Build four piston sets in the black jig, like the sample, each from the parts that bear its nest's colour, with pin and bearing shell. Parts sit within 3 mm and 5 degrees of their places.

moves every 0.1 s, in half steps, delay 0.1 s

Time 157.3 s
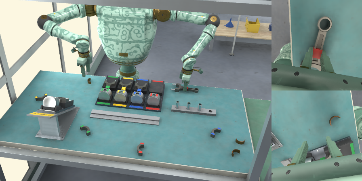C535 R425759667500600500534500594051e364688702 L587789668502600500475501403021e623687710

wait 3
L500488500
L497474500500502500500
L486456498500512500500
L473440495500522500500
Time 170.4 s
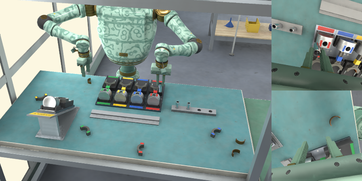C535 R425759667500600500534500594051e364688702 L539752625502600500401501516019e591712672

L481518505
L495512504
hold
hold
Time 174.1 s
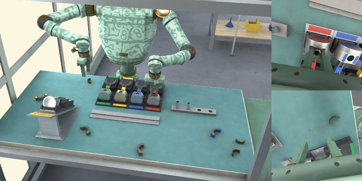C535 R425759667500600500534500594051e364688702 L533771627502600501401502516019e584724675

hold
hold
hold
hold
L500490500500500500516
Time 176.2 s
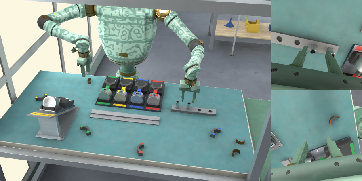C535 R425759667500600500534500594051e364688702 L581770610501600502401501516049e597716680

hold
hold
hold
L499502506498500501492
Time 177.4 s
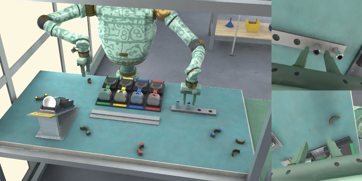C535 R425759667500600500534500594051e364688702 L583777614501600501401501516041e599719684

hold
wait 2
L500498500500500500460
L500498500500500500460
L500500500500500500470
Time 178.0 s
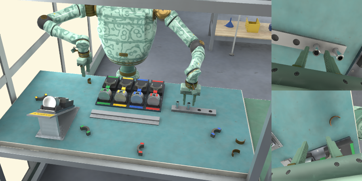C535 R425759667500600500534500594051e364688702 L583778614501600501401501516030e599719684

hold
hold
hold
L501488502
L498472501
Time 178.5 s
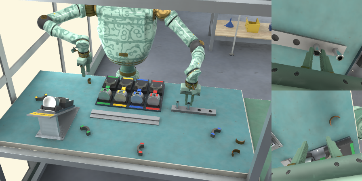C535 R425759667500600500534500594051e364688702 L583778614501600501401501516019e599719684

L488446504e508486497
L476426509
L454420513
L432426517503502500500
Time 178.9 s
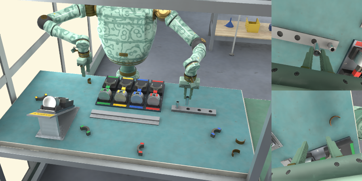C535 R425759667500600500534500594051e364688702 L579765615501600500401501516019e601716684

L414442519
L399458521
L393468523
L395470524e466496463
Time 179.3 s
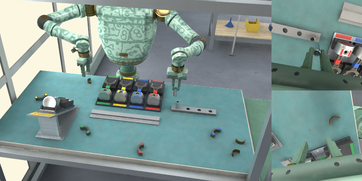C535 R425759667500600500534500594051e364688702 L563755618501600501401501517019e600711679

L392476524e456500461
L392484524e451500460
L390490522e445500459
L393494523e441502460
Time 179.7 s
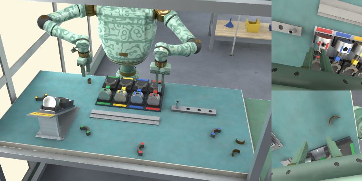C535 R425759667500600500534500594051e364688702 L537749624502600501401501517019e591710670

L392496524e434502461
L392498524e428502463
L390500522e423502466
L390502522e417502471
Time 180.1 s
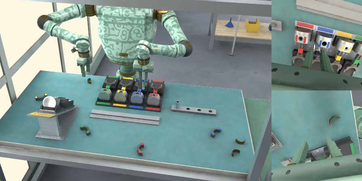C535 R425759667500600500534500594051e364688702 L516749628502600501401501517019e576711662

L393502523e413502477
L393502523e410504482
L393504523e407504489
L392506521e402502495
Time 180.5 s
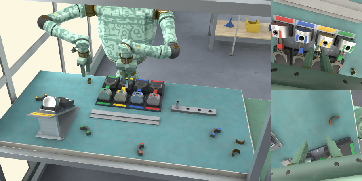C535 R425759667500600500534500594051e364688702 L492750632502600501401502517019e557711656

L392508521e403502503
L396508520e405502508
L412510518e418504516
L434514513e438508518
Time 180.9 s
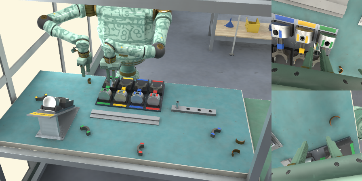C535 R425759667500600500534500594051e364688702 L466752637502600501401502517019e536711657

L461520508
L482520504
L496512501
hold
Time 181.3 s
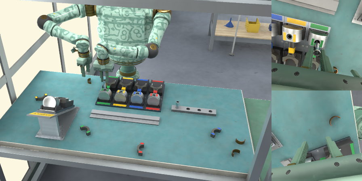C535 R425759667500600500534500594051e364688702 L458756639502600501401501517019e526713660

hold
hold
L500500500
L500502500500498500500
L499504498
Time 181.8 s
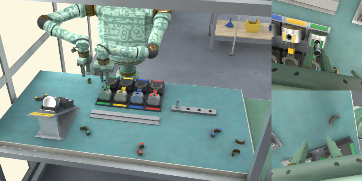C535 R425759667500600500534500594051e364688702 L458757639501600500401501517019e526713660

L500508497
L499510498
L499510498
L500508500
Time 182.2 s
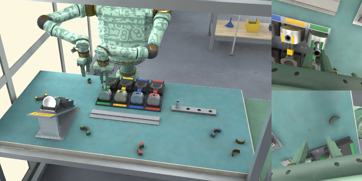C535 R425759667500600500534500594051e364688702 L458759638501600501401501516019e526714661

L501508502
L501510502
L500510500
L500510500
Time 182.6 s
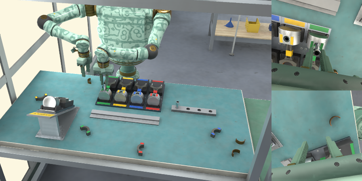C535 R425759667500600500534500594051e364688702 L458761638501600500401501516019e526715661

L500508500
L501510502
L501510502
L501510502
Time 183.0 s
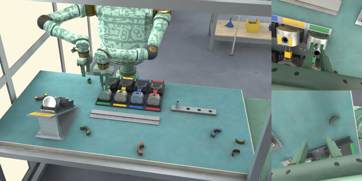C535 R425759667500600500534500594051e364688702 L458763638501600501401501516019e525717662

L500508500
L500508500
L501510502
L501510502
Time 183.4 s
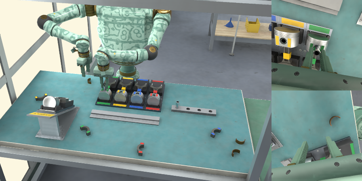C535 R425759667500600500534500594051e364688702 L458766638501600501401501516019e525718663

L500510500
L500510500
L501508502
L501508502
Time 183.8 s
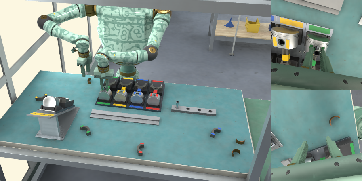C535 R425759667500600500534500594051e364688702 L458768638502600501401501516019e525719664

L500510500
L500508500
L500504500
L500502500
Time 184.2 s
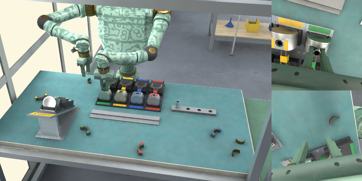C535 R425759667500600500534500594051e364688702 L458770638501600501401501516019e525720664

hold
L500500500
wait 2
R490500497500502500540 L500500500498500501531
R477502490500506500500
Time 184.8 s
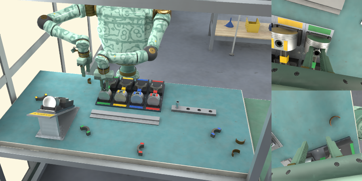C535 R425759667500600500534500594051e364688702 L458771638501600501401501516019e525720664

R458504479500514500500
R439506471500520500500
R424508465500522500500
R415512460498526501500 L501498502
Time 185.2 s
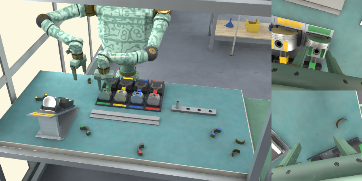C535 R414760662501600500545499589091e361688707 L458771638501600500401501516050e525720664

R411514458498528501500 L501488502
R411516461498528501500 L504478502
R411518461500526503500 L514468499500502500500
R412520460500526503500 L529462498500506500500
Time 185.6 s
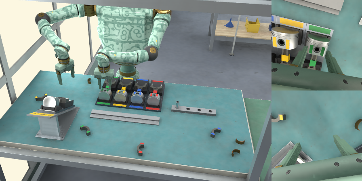C535 R394764654500600500562500578091e358688712 L459768639501600500401501516050e526719664

R415524457498526501500 L555466495502512499500
R414526458498526501500 L579476494502516499500e573502486
R418528460498526501500 L592482491500520500500e585506492
R420528463498524501500 L598486492500522500500e590504495
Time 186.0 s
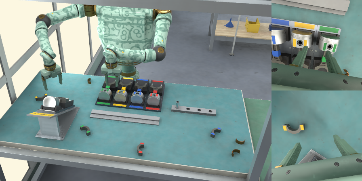C535 R375769645500600500576500564091e359691711 L472761637500600500403500526050e537718660

R431524467498522501500 L601488492502522499500e591500502
R446520474500518503500 L601492492502520499500e589500509
R465512482498512501500 L598496492502520499500e585500515
R481508489498506501500 L595500494502520499500e578502518
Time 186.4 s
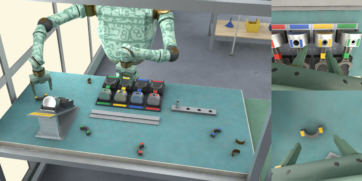C535 R361774638500600501585500552091e362694706 L493758635500600499409500541050e557719661

R491504495 L579500494500518500500e566502519
L562502495500514500500e549502517
L545502495500508497500e533500512
L527502499500506497500
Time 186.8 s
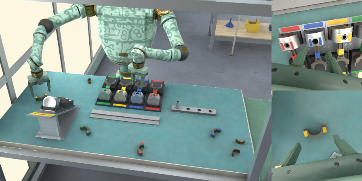C535 R359775637500600500586500551091e364695705 L509759633499600500414500551050e572719665

L513500500
hold
hold
hold
R500502503
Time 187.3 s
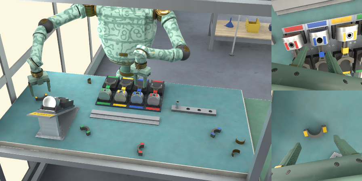C535 R359775637499600500586500551091e363695705 L511759633500600500415500553050e574719666

R497508505
R493516511
R491522515
R490528516
